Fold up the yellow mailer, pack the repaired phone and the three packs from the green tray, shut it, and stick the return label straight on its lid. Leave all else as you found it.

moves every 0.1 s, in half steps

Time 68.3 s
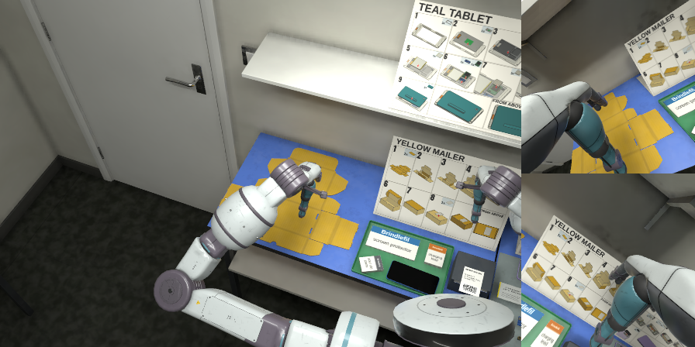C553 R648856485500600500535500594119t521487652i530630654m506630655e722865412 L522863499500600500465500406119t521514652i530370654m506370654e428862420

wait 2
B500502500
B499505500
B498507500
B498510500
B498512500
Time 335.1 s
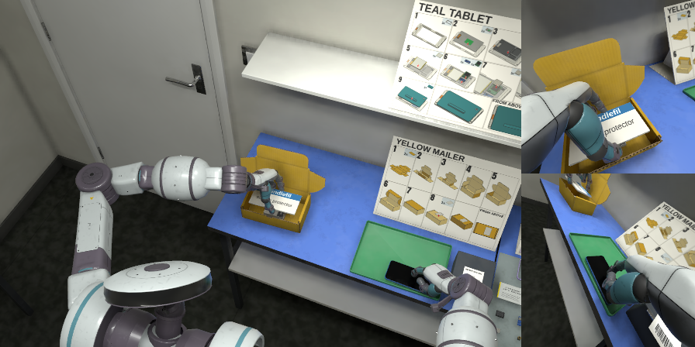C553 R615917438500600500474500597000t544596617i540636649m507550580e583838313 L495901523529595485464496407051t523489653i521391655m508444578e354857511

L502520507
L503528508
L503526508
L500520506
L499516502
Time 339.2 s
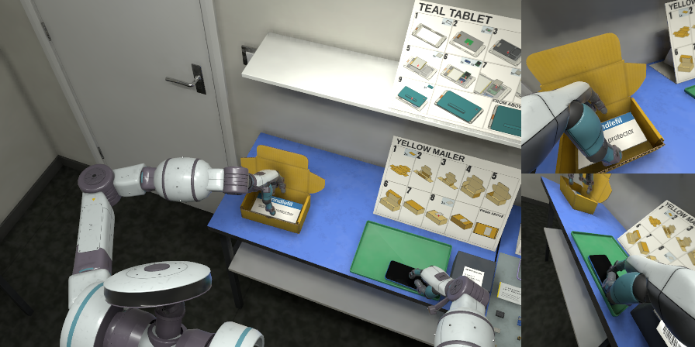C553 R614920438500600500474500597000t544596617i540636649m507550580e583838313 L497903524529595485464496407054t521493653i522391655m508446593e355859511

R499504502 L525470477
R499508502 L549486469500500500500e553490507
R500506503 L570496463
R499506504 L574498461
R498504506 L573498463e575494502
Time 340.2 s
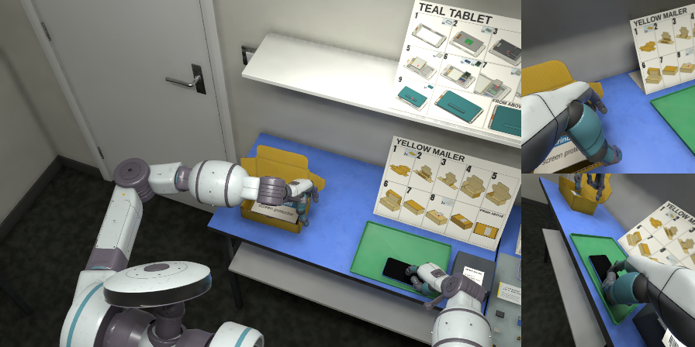C553 R611920442500600501474499597000t544596617i540636649m507550580e584840315 L526898507529595485464496407055t521493653i522391655m508446593e386855512

R483504522 L552510474e546508493
R483504522 L552514474500502494500
R483502522 L552510477
R486504522 L551512478501502496500e542510492
R485504524 L550512480501500496500
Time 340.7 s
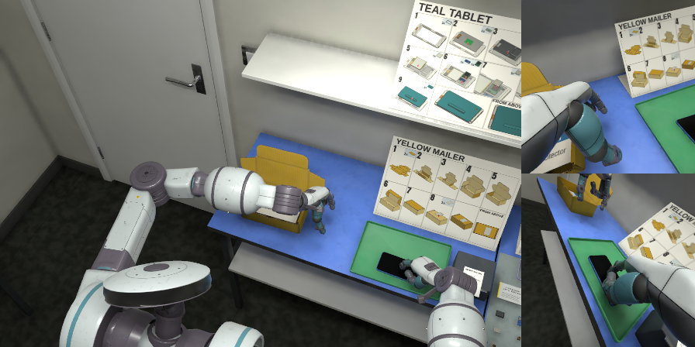C553 R607920447500600501474499597000t544596617i540636650m507550580e585844318 L539900501532594485462498407055t521493653i522391655m508446593e398857510

R483504525 L550512477500500494500
R480504525 L551514473500502494500e542512489
R482504524 L548512473502502494500
R482504524 L548510473502502494500
R483504522 L549510474
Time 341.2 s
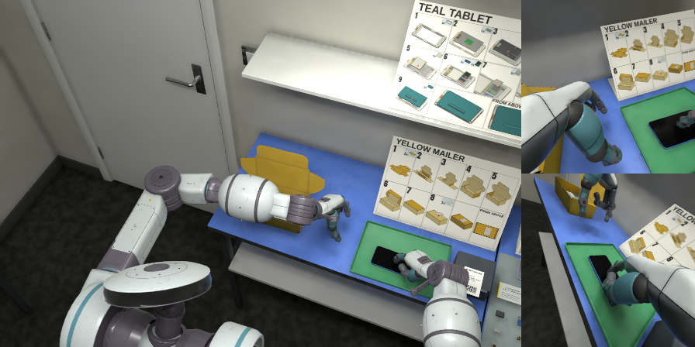C553 R603920453500600501474499597000t544596617i540636650m507550580e587849321 L552903495536592485461500408055t521493653i522391655m508446593e409860507

R485506524 L551512475500500494500e544510483
R482506524i500501500 L552514474
R482506524 L551514475500502494500
R482504524 L552514477501502496500
R483504525 L537510485501500496500e530506487
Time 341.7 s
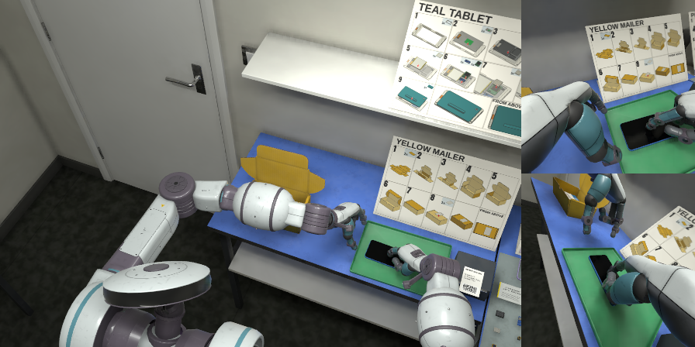C553 R599920459499600501474499597000t544596617i540637649m507550580e588855325 L565906488538591484460501408055t521493653i522391655m508446593e421863502

R483504522
R485504517
Ri500499501
hold
Ri501499500
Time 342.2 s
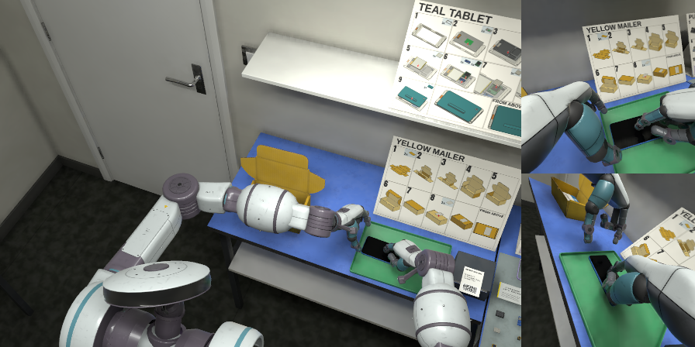C553 R596920463500600501474499597000t544596617i540636650m507550580e588858327 L567906488540591485461502408055t521493653i522391655m508446593e422863502

Ri501501499
R500502500 L503502500t500503500i499497500
R503492500i501499500 L504502498t500506500i499494500
R514486496498498499500 L505504497i500495500
R538488491498490499500 L505504497
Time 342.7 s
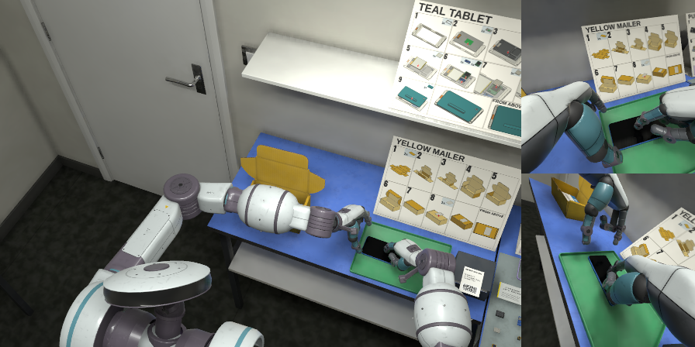C553 R597919462500600500474500596000t544596617i541636649m507550580e588858327 L567907487540591485461502408062t521498653i521386655m508446593e423863501

R556494482500484500500i499500500 L507506495
R563498480499482502500 L510504495
R562500478499482502500 L510506495
R563500480498480499500 L508504494
R564500479498480499500 L511506494
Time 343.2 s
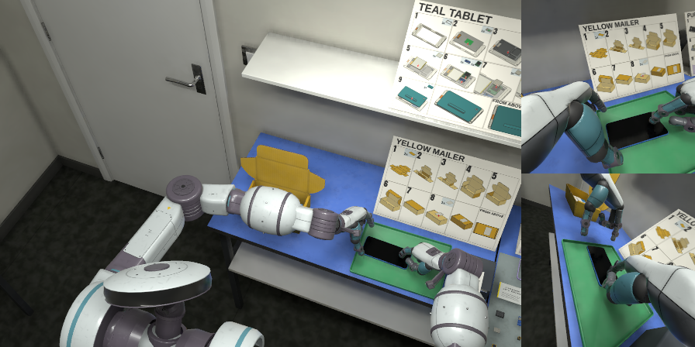C553 R612918457500600500459499591000t544596617i540636649m507550580e589861330 L569908486539591485461502408063t521499653i522385655m508446593e425864500

R563500483498482499500 L516506490
R556502485500486500500 L522510490
R531508492500492500500 L523510489
R511512496 L525510490e523500489
R500514500 L523508489
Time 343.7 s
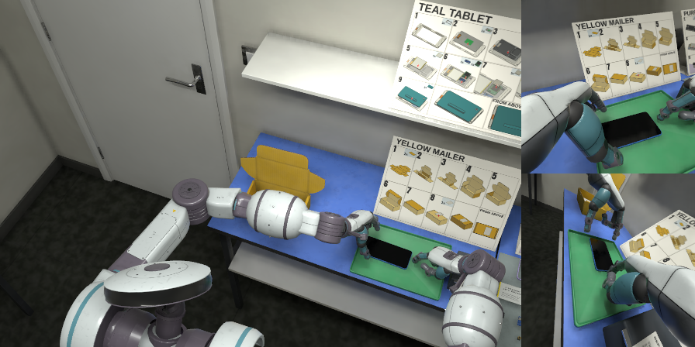C553 R623919454499600501450499587000t544596617i540636649m507550580e589867334 L575910484539591485460502408063t521499653i522385655m508446593e430865498

R502512501498500499500 L524508491
R502512501 L525510490
R499512502 L525510490
R494508500 L524510491
R489504504 L521508492
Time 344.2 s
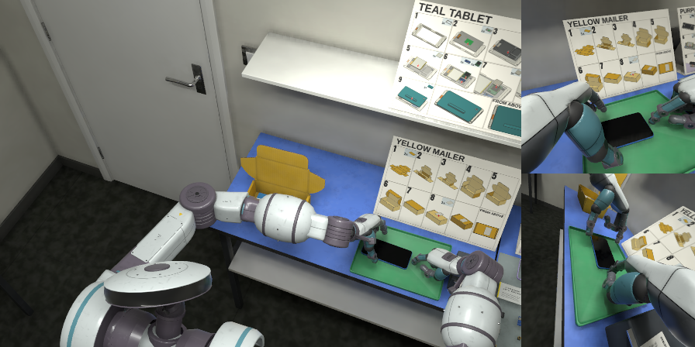C553 R622922455500600500450500587000t544596617i540636649m507550580e589868335 L581912481539591485460502408063t521499653i522385655m508446593e436866494

R488502505 L511510496
R488502505i501500500 L503510500e503500497
R488502505 L502512501
R488500505 L503510500
R488502505i501501500 L501512498
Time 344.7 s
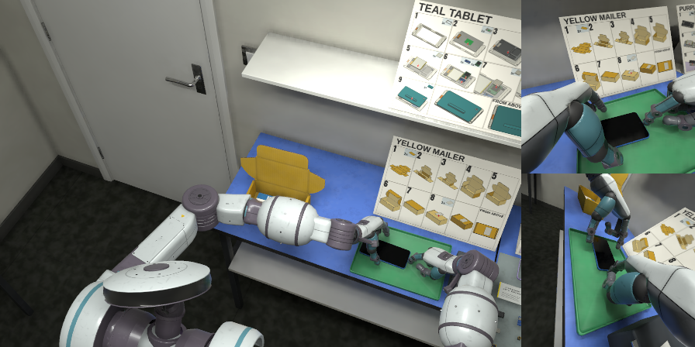C553 R619922456500600500450500587000t544596617i540635650m507550580e589867334 L582915481539591485461502408063t521499653i522385655m508446593e437867493

R490500505 L501508498
L500504500
hold
hold
L499506502500502500500
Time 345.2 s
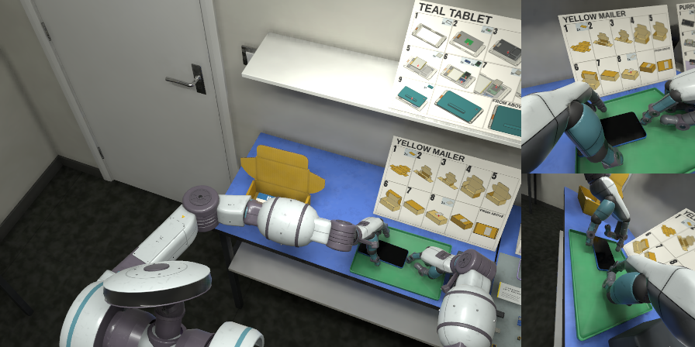C553 R618922456500600500450500587000t544596617i540636650m507550580e589867334 L582916481540591485460502408063t521499653i522385655m508446593e438868493

Ri501502499 L499512502
L497514500
L497514500
L497514500499502502500
L496514502
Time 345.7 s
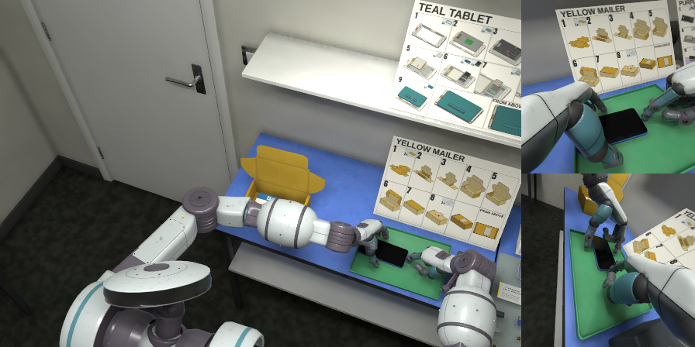C553 R618922456500600500450500587000t544596617i540636650m507550580e589867334 L582919481539591484459501409063t521499653i522385655m508446593e437870493

L499512502
L499510502e497500503
L500510500
L501512498
L503512500501500498500
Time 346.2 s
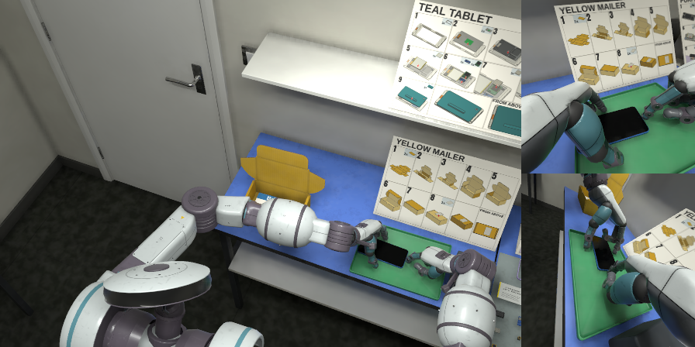C553 R618922456500600500450500587000t544596617i540636650m507550580e589868334 L581920481538591483459500409063t522499653i522385655m508446593e436870493

hold
hold
R497502503
R496502505 Lt498500500
R493502505
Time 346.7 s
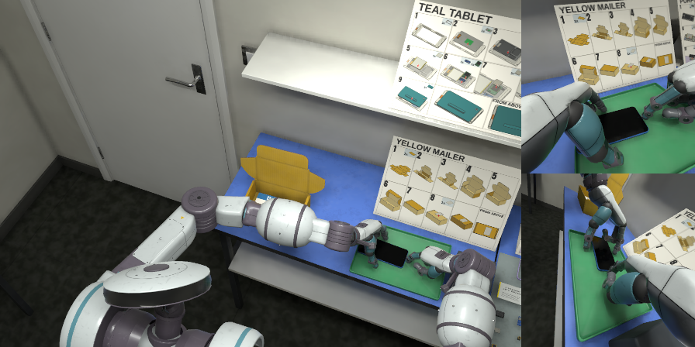C553 R618922457500600500450500587000t544596617i539635650m507550580e589868334 L581920481539590482459500409064t522499653i522385655m508446593e436871493

Li499499499
R493504502
R492506503i503505498
R492506503
Ri504506498 Lt499500501i501500501
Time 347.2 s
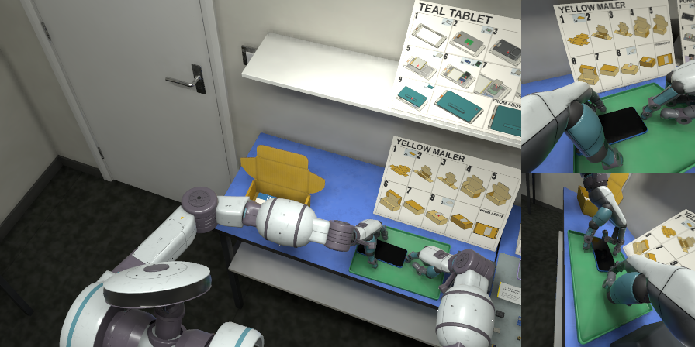C553 R616922457500600501451499587000t544596617i538633651m507550580e589867334 L581920481538591482458500409065t520500653i521384654m508446593e436871493

R495506503i504507497
Ri504507497 Lt500499501
Ri504507497 Lt500498500i500501500
Ri504507497 Lt501499500
Ri504508497 Lt501493501i500507501m500500498
Lt501485501i501514501m500501496
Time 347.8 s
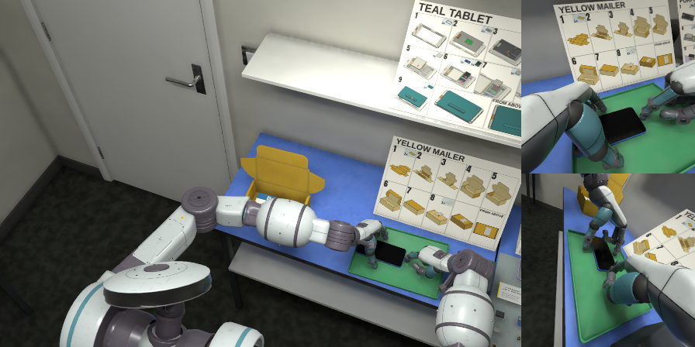C553 R616922457500600500451499587000t544596617i540636650m507550580e589867334 L581920481539590482458500409065t521501653i522386655m508446592e436871493

R497500503 Lt501484501i501515501
R497496503i504506497 Lt500487501m500500496
R497494503 Lt499491500i500506500m500500496
R496494502 Lt498495500i500504500m500500496
R496494502 Lt498498500i499501500m500500496
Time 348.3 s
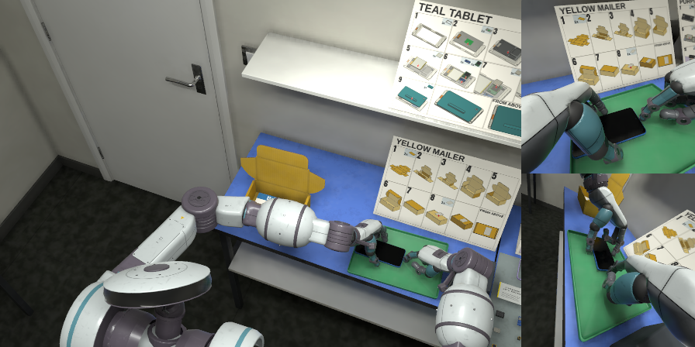C553 R616921457500600500450500587000t544596617i541635650m507550580e589867334 L581920481539590483459500409052t524492654i522394656m508446586e436871493

R497492503i502507497 Lm500500496
R499492504i502507497 Lt498500499i500499499m500499497
R499492504 Lt498501499i500499499m500499500
R497492503i502507497 Li500498499m500500503
Lt498502500m500500505
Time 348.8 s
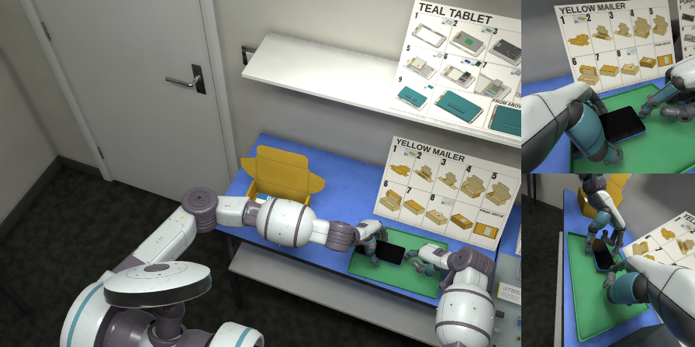C553 R616919457500600500450500587000t544596617i541636649m507550580e589867334 L581920481539590483459500409054t524493653i522392654m508446585e436871493

R497496503i502507497 Lt498498500i500502500m500500505
Lt498505500i500494500
Ri502506497 Lt498498500i500502500m500500503
hold
L501510498t498496500i500507500m500500502
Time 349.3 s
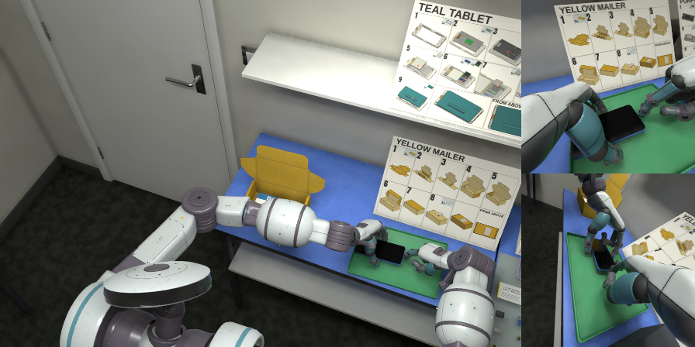C553 R616919457500600500451500587000t544596617i540637649m507550580e589867334 L581920481539590482459500409054t523493653i522392654m508446590e436871493

Lt498489500i500512500m500500499
Ri502505498 L500508500t499481499i501520499m500500496
Lt499474498i502526498
Ri502504499 Lm500500496
R499502502 Lt499474497i503525497m500500496
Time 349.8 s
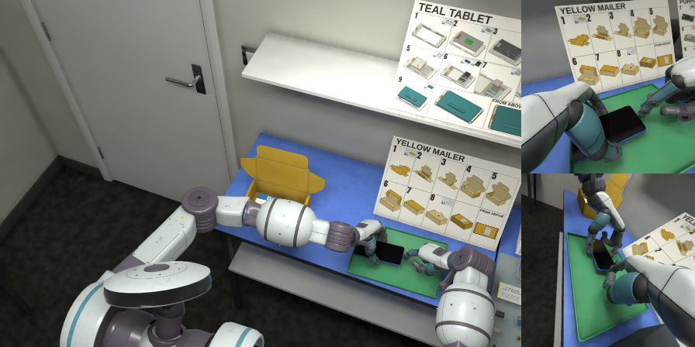C553 R616919457500600500450500587000t544596617i541637649m507550580e589867334 L581920481539590483459500409046t524488653i522398654m508445585e436871493

hold
Ri501504498 Lm500500496
Lm500500496
hold
Ri501503499 Lm500499498
hold
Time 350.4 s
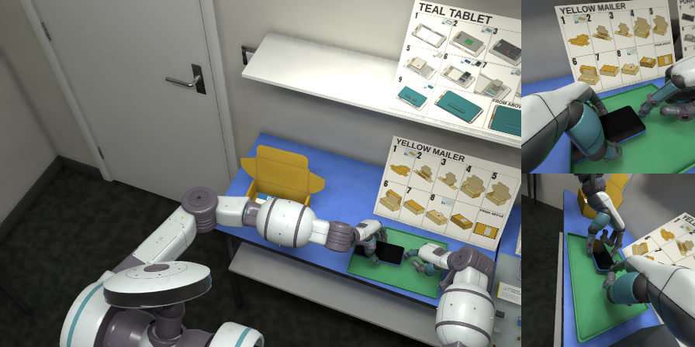C553 R616919457500600500450500587000t544596617i540637649m507550580e589867334 L581920481539590483459500409046t524488653i522398654m508445579e436871493

R503502500 L500508500
R507502498
R511502496 L502506501
R514502496 L503502500
R511496494i499497501 L503498500
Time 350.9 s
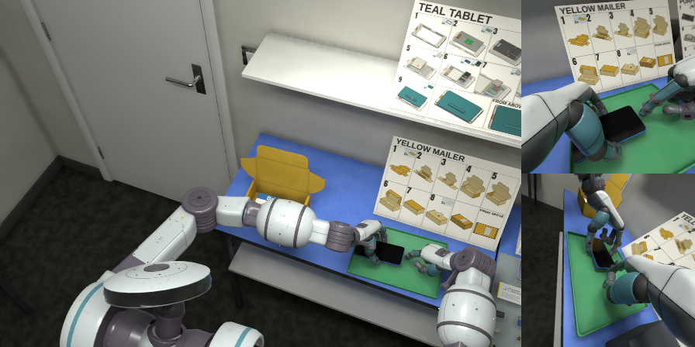C553 R618919457500600500450500587000t544596617i541640648m507550580e589867334 L581920481539591483459500409046t523487653i522398654m508444579e436871493

R506484490 L503496500
R501476487i499497501 L500492500
R499472486 L500488500
R499480489 L500484500
L500484500
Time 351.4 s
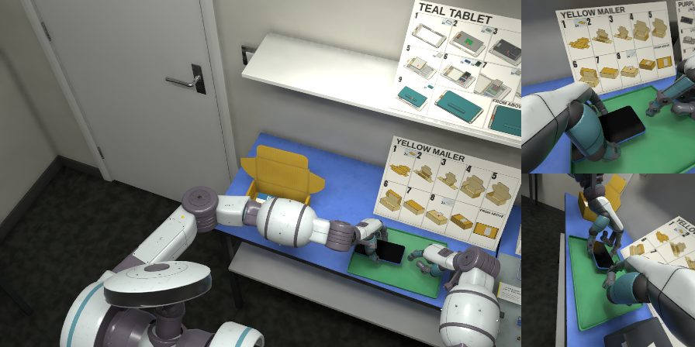C553 R618914454500600500450500587000t544596617i540637649m507550580e589864332 L582918481539591484459501409046t522487653i522398654m508444579e437870493

L500484500
L502484501t502475497i502525497m500500499e500484500
L502486501
R500498500
hold
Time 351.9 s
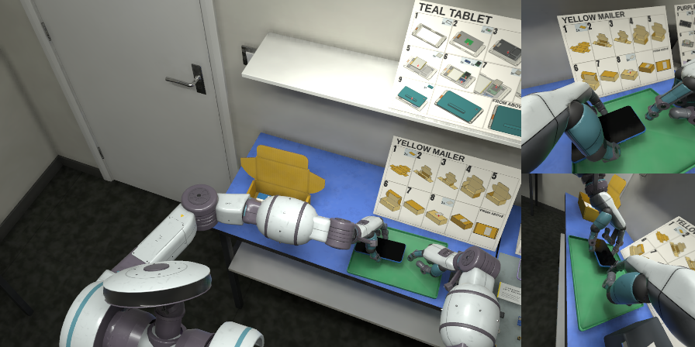C553 R618914454500600500450500587000t544596617i540637649m507550580e589863332 L582915481539591484459501409046t522487653i521398654m508444578e437867493

L500500500
Lt503475497
hold
hold
R498498499
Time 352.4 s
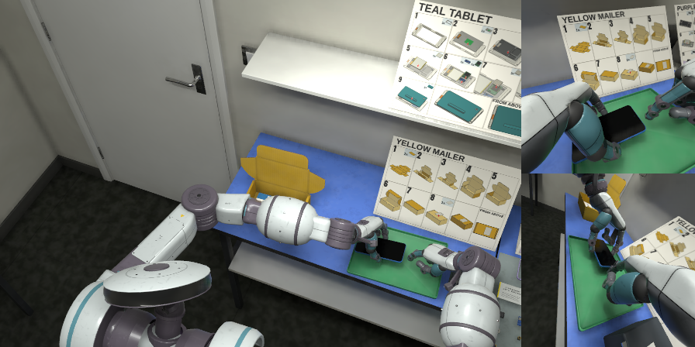C553 R618914454500600500450500587000t544596617i540637649m507550580e589863332 L582915481539591484459501409046t523487653i521398654m508444578e437867493

hold
hold
hold
L492486503
L484474510
L477464514
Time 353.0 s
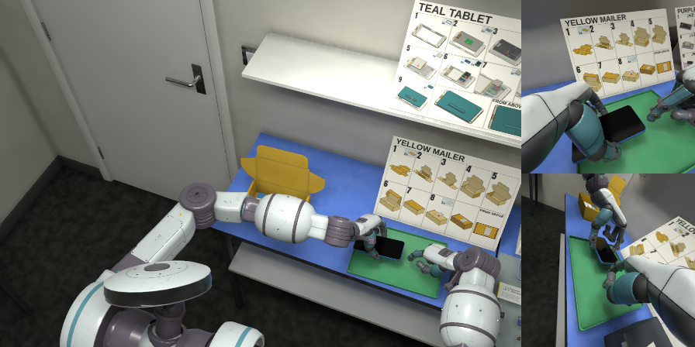C553 R618914454500600500450500587000t544596617i540637649m507550580e589863332 L580912482539591484459501409046t523487653i521398654m508444578e435867494

L475466516
L464472519500500503500e470478519
L453478526502500504500
L447480530505500504500
L445482529503500505500e456482525
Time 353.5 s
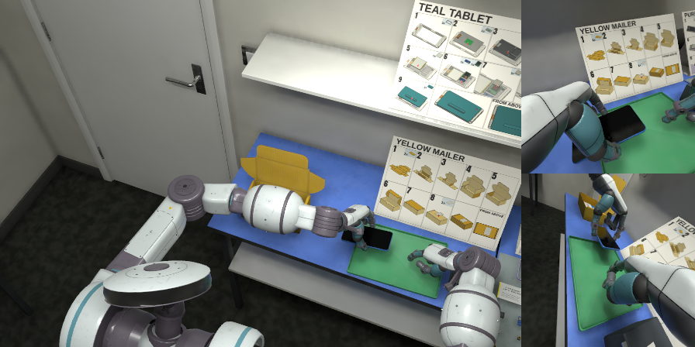C553 R618914454500600500450500587000t544596617i540637649m507550580e589863331 L569906488538592486459503409046t523487653i521398654m508444578e427863499

R500498500 L448480526503500505500
L449480527503500505500
L449478527503500505500e457478518
L449476527503500505500
L451474526503500505500
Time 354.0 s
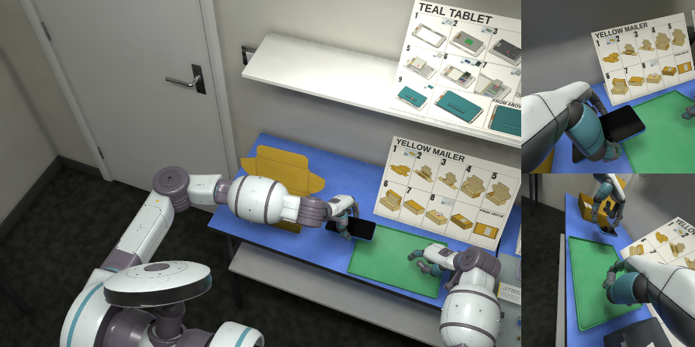C553 R618913454500600500450500587000t544596617i540637649m507550580e589863332 L556901495534593489459504409046t523487653i521398654m508444578e416858505

L451480526503500505500e457480516
L442488529
L430496534e431492521
L421502535
L422502538
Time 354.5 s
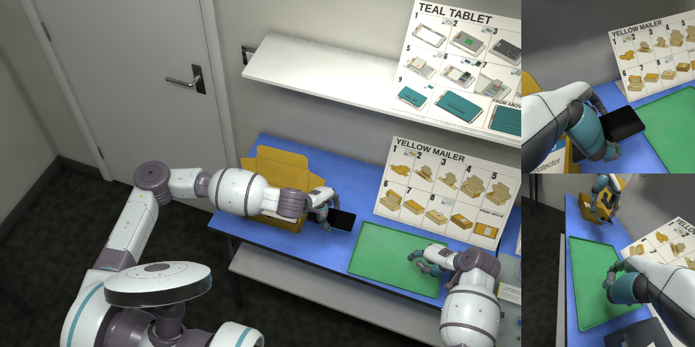C553 R618913454500600500450500587000t544596617i540637649m507550580e589864332 L540899503532594490459504409046t523487653i521398654m508444578e400856510

L423502536e420502515
L424500537
L422498538e417494510
L420498539
L422498540
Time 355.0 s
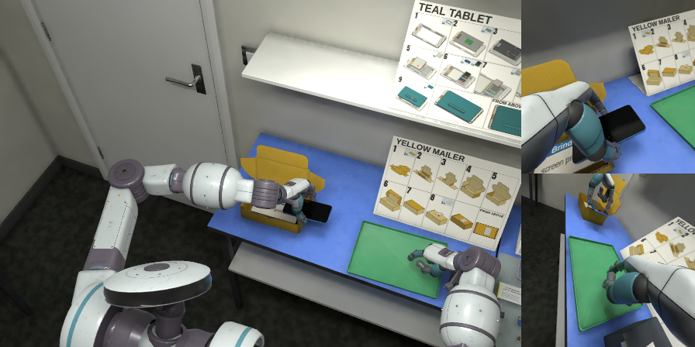C553 R618913454500600500450500587000t544596617i540637649m507550580e589863331 L521899512532594490459504409046t523487653i521398654m508444578e379856512

L424500537e421500502
L438500528
L453500520
L463502515
L464506516
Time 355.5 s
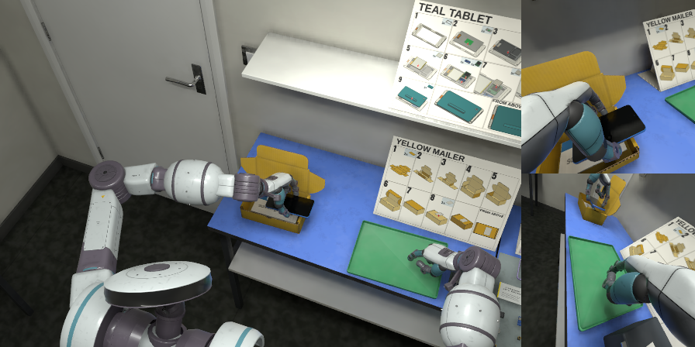C553 R618913454500600500450500587000t544596617i540637649m507550580e589864332 L507900518532594490459504409046t523487653i521398654m508444578e364857512

L464506516e463498497
L464506516
L464506516
L463508515
L463506515
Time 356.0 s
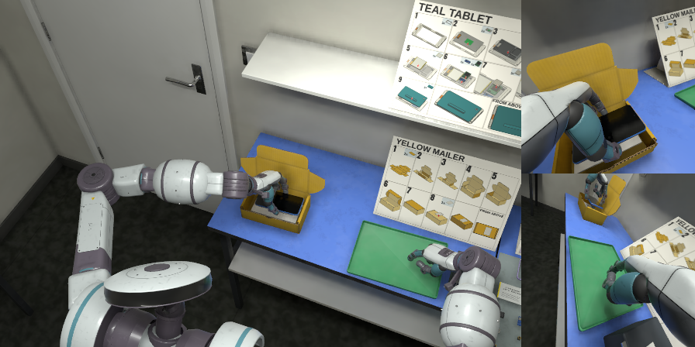C553 R618913454500600500450500587000t544596617i540637649m507550580e589864332 L498902522532594490459504409046t523487653i521398654m508444578e354858511

L466506515e464498492
L478504510
hold
hold
L502498501
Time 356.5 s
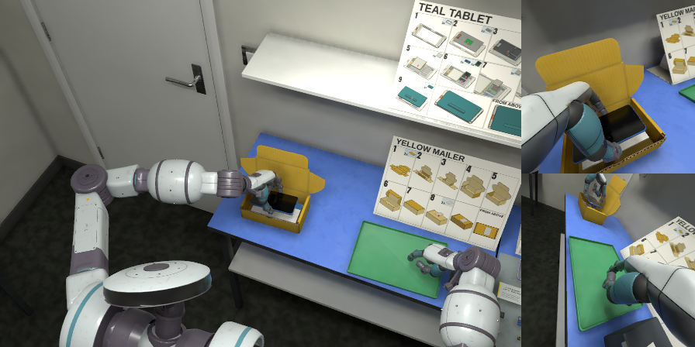C553 R618913454500600500450500587000t544596617i540637649m507550580e589863332 L494903524532594490459504409046t523487653i521398654m508444578e350858510

hold
hold
L499508504
L501518508
L501524511
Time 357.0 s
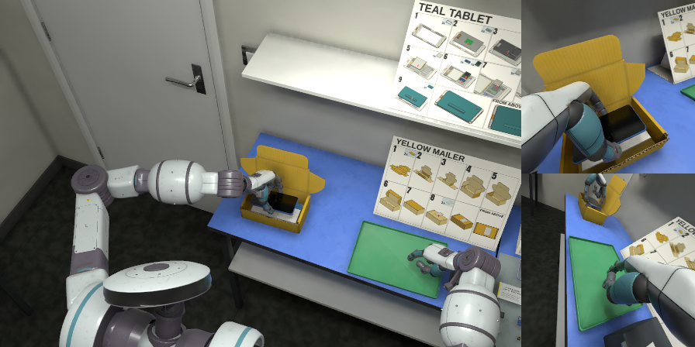C553 R618913454500600500450500587000t544596617i540637649m507550580e589863332 L494905525532594490459504409046t523487653i521398654m508444578e350859510

L502524510
L503520505
L503516503
L502512501
L499514502
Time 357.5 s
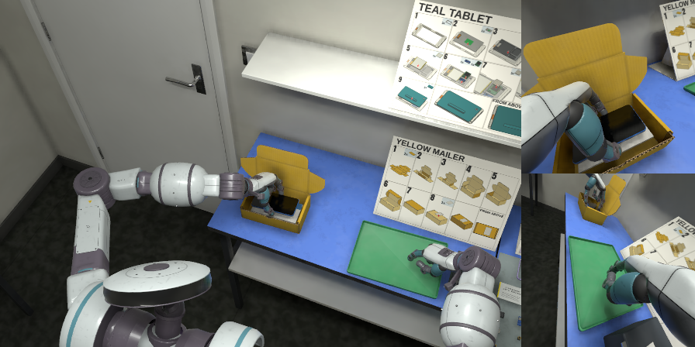C553 R618913454500600500450500587000t544596617i540637649m507550580e589863332 L495910526532594489459504409046t523487653i521398654m508444578e350862510

L499514502
L502514501e502502501
L502510501
L502506501
L500504500
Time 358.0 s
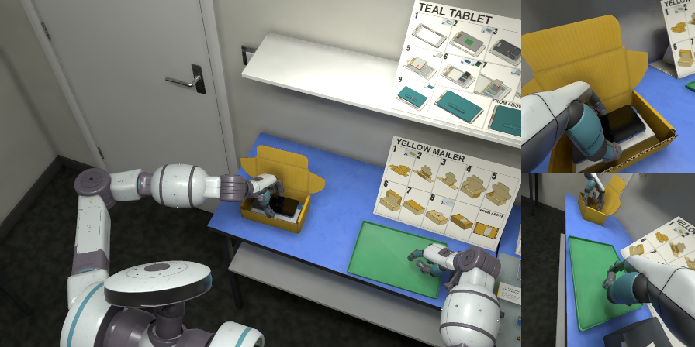C553 R618913454500600500450500587000t544596617i540637649m507550580e589863332 L495912527532594490459504409046t523487653i521398654m508444578e350863510

L498506499
L498506499
L500506500
hold
hold
Lt500481498i502519498
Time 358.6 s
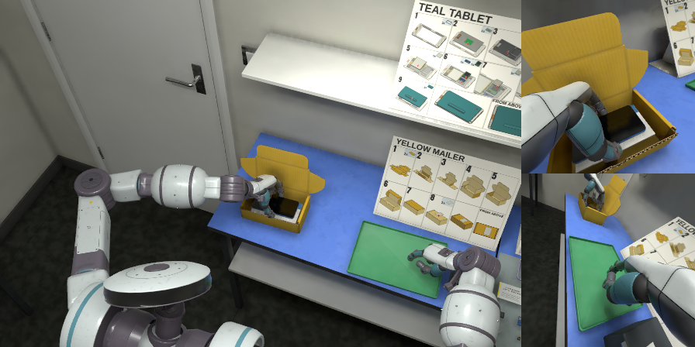C553 R618913454500600500450500587000t544596617i540637649m507550580e589863332 L495913527532594489459503409046t524487653i521398654m508444578e350864510

Lt500494500i501506500
Lt500501500i500499500
hold
Lt500501500
L500502497t500501500i500499500
L500496497t500503500i500498500
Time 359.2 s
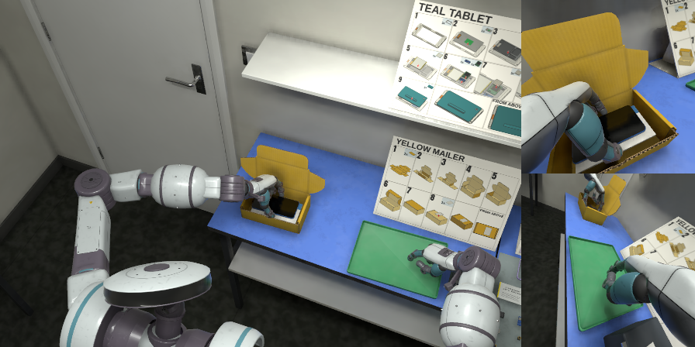C553 R618913454500600500450500587000t544596617i540637649m507550580e589863332 L495913527532594489459503409049t524489653i521396654m508444578e350864510

L500490500t499505500i501496500m500501504
L502486501t498505500i501496500m500501507
L500486500t498502500i501498500m500499509
L500486500t498499500i500499500m500500508
L498484499m500500507
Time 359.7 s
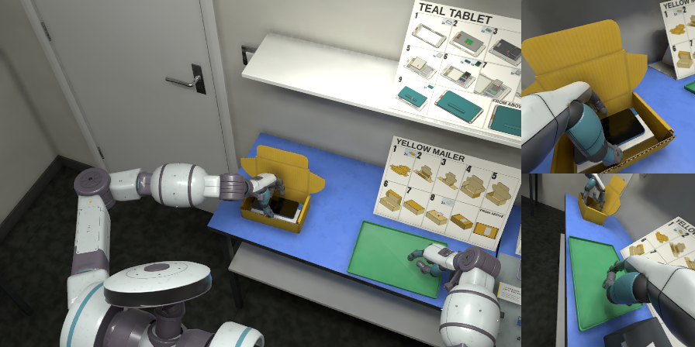C553 R618913454500600500450500587000t544596617i540637649m507550580e589863332 L495910526532594490459504409054t522493653i522392654m508445587e350863510

L497476497m500501505
L494470498e494478500
L494466498m500500502
L493466496
L494468495
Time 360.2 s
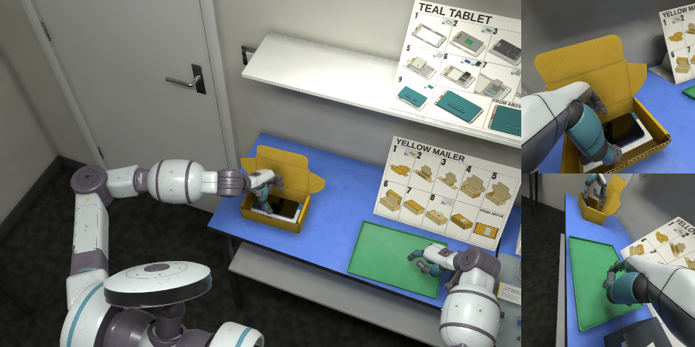C553 R618913454500600500450500587000t544596617i540637649m507550580e589864332 L494903526532594490459504409053t522492653i521392654m508446593e349859510

L492470493
L495482493
hold
hold
hold
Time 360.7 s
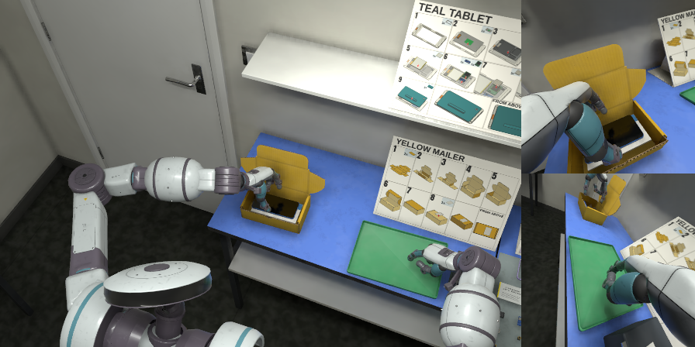C553 R618913454500600500450500587000t544596617i540637649m507550580e589864332 L493899525532594490459504409053t521492653i521392654m508446593e348857510

R481494513499506510500 L478494507492496491500
R462488525498512520500 L454486513485492481500e431514482
R450482533497516527500 L433482518480488474500
R451480531497518527500 L433480518480490474500
R451484531497518527500 L434484517480490474500
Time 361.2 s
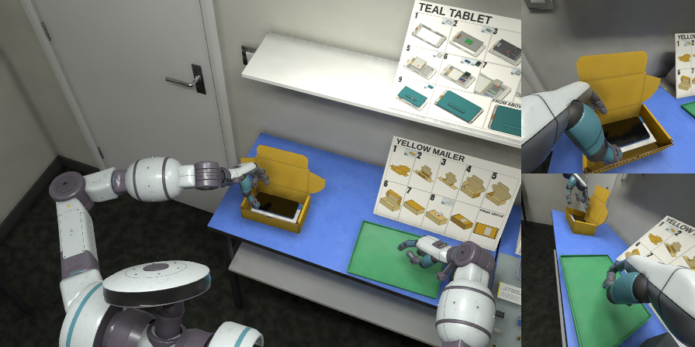C553 R607910460482598500461493592000t544596617i540637649m507550580e589866334 L481895528548586481466498406053t521492653i521392654m508446593e333861506

R453486533497516527500 L437482517480490474500e413516463
R451484534499516528500 L439482515479490476500
R451484534499516528500e501506508 L443480519479488476500
R453492533498518530500 L456482520473486482500
R458500532498518530500 L467486522470482489500
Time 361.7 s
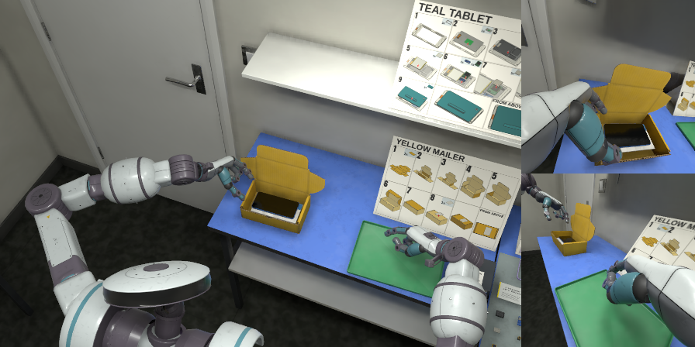C553 R594906469459591502477488597000t544596617i540637649m507550580e590869337 L468890532566570472475485404053t521492653i521392654m508446593e314864497

R460508534498520533500 L475486523468482494500
R461506535499520531500 L476490524467482495500
R460504534499520531500 L475488523467482495500
R458502532499520531500 L473490522467480495500
R457506534498520533500 L473490522468480494500e485492492
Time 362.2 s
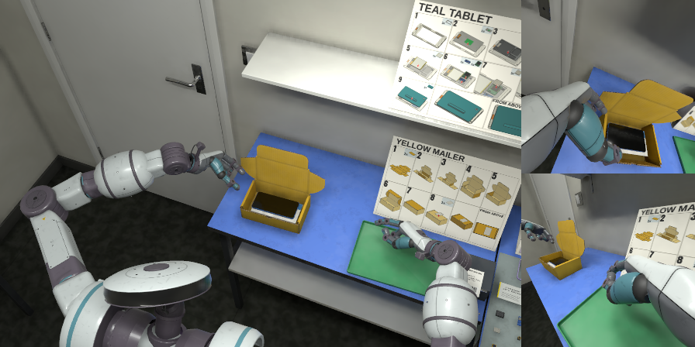C553 R583906477436577509498486599000t544596617i540637649m507550580e589873339 L462887537574557465490459409053t521492653i521392654m508446593e311864495

R457504534498520533500 L475488523468480494500
R457506534498520533500 L473486524467480495500
R458506535499520531500 L472488523467482495500
R457508534499520531500 L472488523468482494500
R455508530499520531500e497508497 L473488522468482494500
